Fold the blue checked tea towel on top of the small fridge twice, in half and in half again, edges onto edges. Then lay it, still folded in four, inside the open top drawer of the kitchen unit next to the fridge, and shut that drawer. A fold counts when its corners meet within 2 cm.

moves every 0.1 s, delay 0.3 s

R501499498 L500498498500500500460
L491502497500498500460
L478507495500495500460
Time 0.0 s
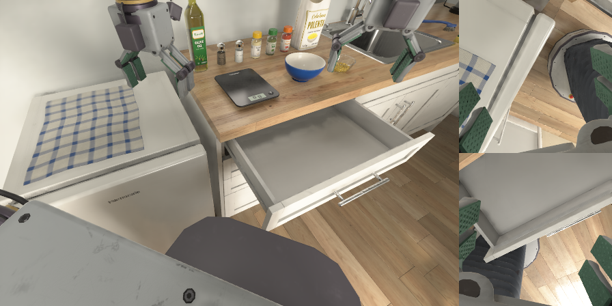C550 R569550350500600500594500466112e621535275 L463558347500600500594500466112e377504294

R499498499 L470510493500493500460
L468510493500493500460
L468510493500493501461
L476508494500494501500
L488504495
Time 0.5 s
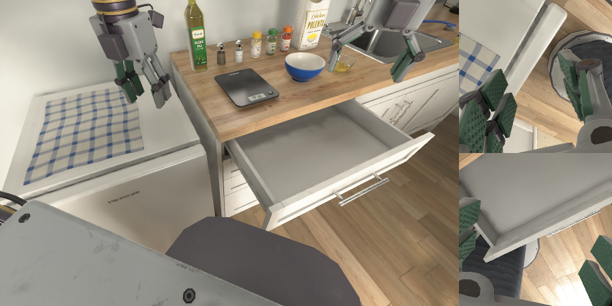C550 R569550350500600500594500466112e621535275 L453561345501600500596499474055e370512291

L494500497500498501500
R502499498 L496500497
L496500497
L496500498500499501500
L495500498
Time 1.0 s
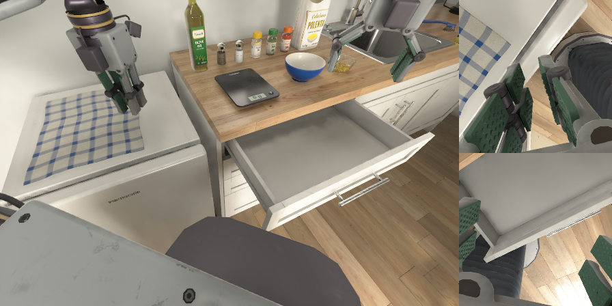C550 R569550350500600500594500466112e622535275 L444565344501600500598499481020e362531290

L495500497
L496500497500499500500
L496500497
L496500497500499500500
L496501497
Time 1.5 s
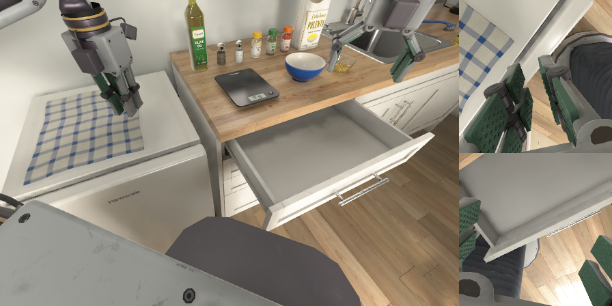C550 R569550350500600500594500466112e621535276 L441565343500600500598500482020e361537290

L497500498
L497500498500499501500
L496500497
L496500497
L496500498500499500500e501513502
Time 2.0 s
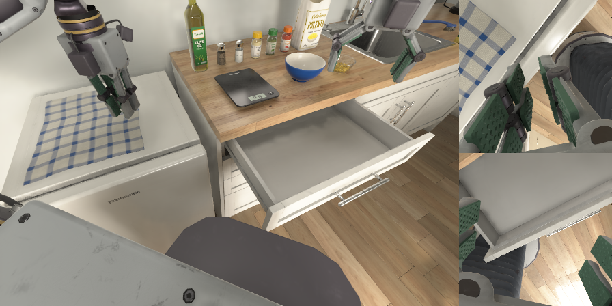C550 R569550350500600500594500466112e622535275 L439566343500600500599500484020e361546292

Re498501502 L495501497500498500500e500510500
L495501497e499505497
Re499498501 L495501497500499500500e498500495
L496501497e498497495
L496500497500499500500e498495495
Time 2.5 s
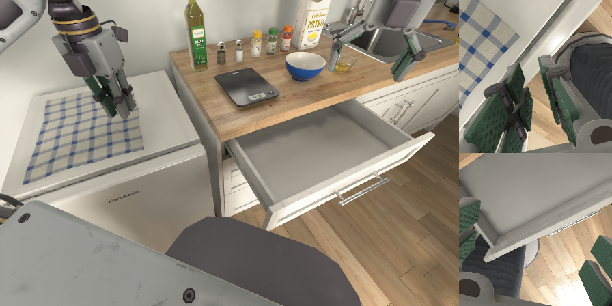C550 R569550350500600500594500466112e621535275 L437567343500600500599500486020e361554294

L496499498e497497495
L496500498500499500500e498498496
L496500498e498498496
L496500497500499500500e497497495
L495501497500498501500e497498495
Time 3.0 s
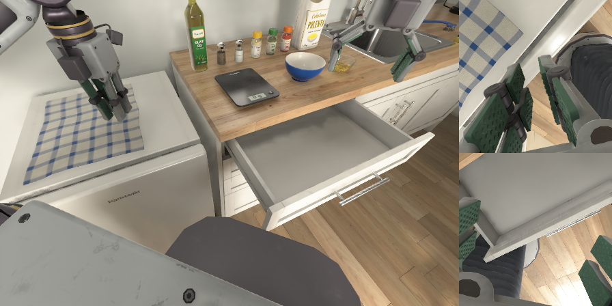C550 R569550350500600500594500466112e621535275 L435568342501600500599499487020e360555292

L494500497e497498495
L495499498501499500500e498498495
L496500498501499500500e498498495
L495500497500499500500e498498495
L495500497500498500500
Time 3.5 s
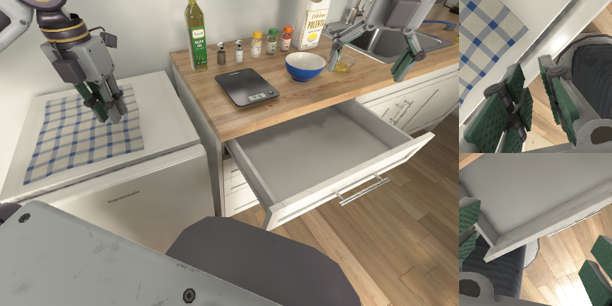C550 R569550350500600500594500466112e621535275 L432569341500600500599500490020e359555288

L495501498
L495500498500499500500
L495500497500499500500e499498496
L495500497500499501500
L495500497500499501500
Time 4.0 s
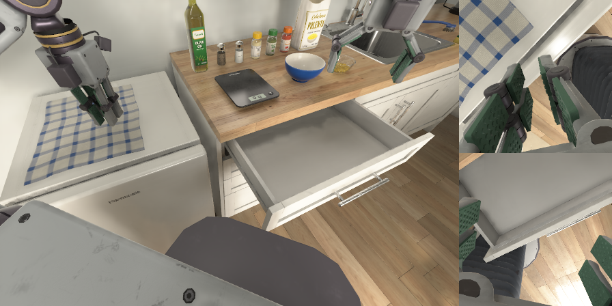C550 R569551350500600500594500466112e622535275 L429570341500600500600500492020e358557285

L495500498500499500500
L495500498500498500500
L495500498e497499494
L495500497500499500500
L491502496500498500500
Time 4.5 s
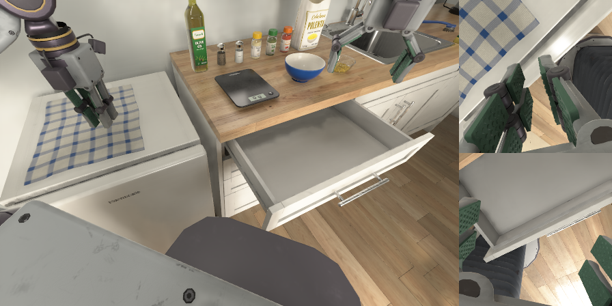C550 R569551350500600500594500466112e622535275 L425572340500600500600500495020e357558282

L477507494500494500500e494507476
L463513492500491500500e494509464
L454516490500490500500e495513457
L453515490501489501500e498513459
L454515491500489501500e500513463
